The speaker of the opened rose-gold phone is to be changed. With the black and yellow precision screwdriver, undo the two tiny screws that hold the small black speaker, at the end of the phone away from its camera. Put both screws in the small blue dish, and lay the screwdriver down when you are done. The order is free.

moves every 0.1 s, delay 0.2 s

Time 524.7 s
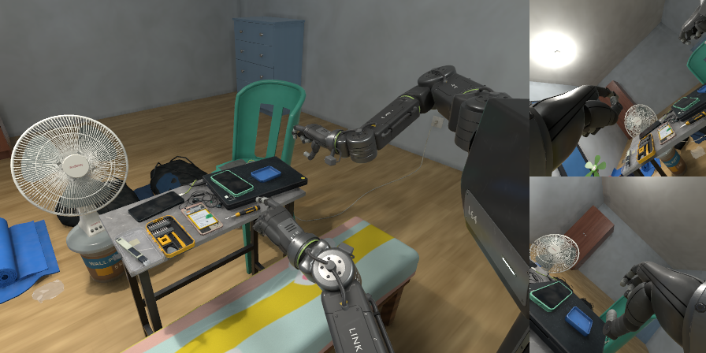C530 R524598467452573549448432551029t512510591i513568592m505537562r492533555l482532550e618556471 L499603382449560562538580454000t527434579i524408602m505466554r492469550l481468546e546612272

done
